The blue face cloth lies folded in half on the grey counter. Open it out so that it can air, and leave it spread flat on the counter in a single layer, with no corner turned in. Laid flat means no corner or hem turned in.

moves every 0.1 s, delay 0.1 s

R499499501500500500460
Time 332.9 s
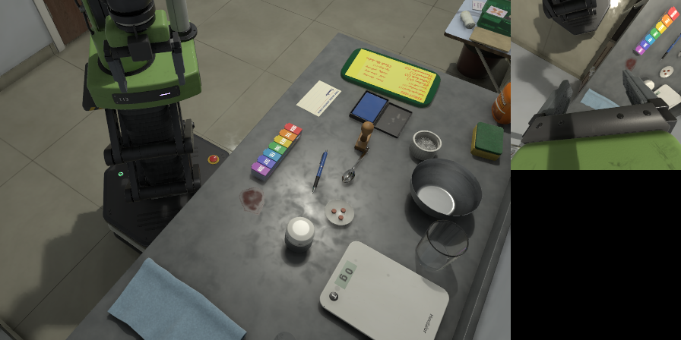C555 R452627385500600500598500520094e422554442

R497503493499498499460
R494508481498496499460
R491515467496493498460
R489521457494490497464
R487525452493489497500
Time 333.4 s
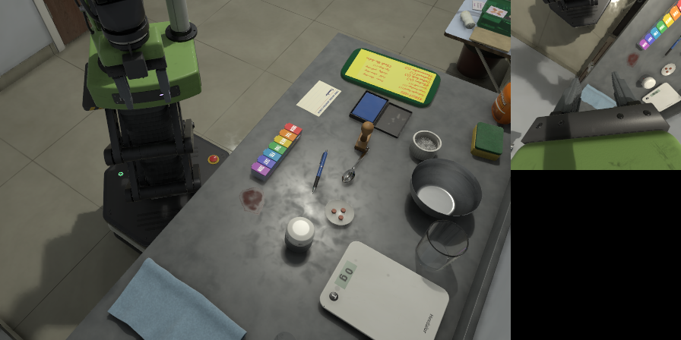C555 R449634373503600495596499529042e424556434

R486525451493489497500
R487526451493488497500
R488526451493488496500
R488527452493488496500
R487528452493489496500
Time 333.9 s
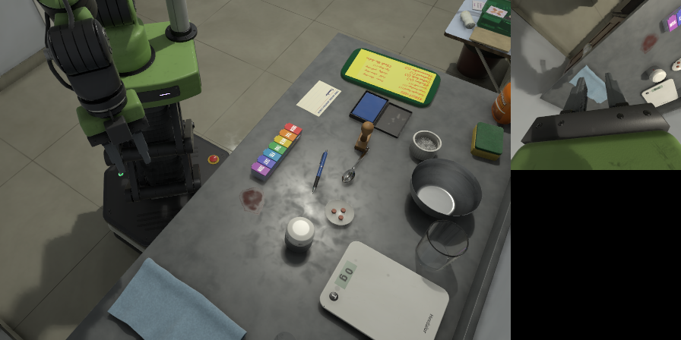C555 R443648348510598486587498548035e424565415

R488530453493489497500
R489530454493489497500
R490532455493488496500
R489533456493488496500
R489534457492488496500
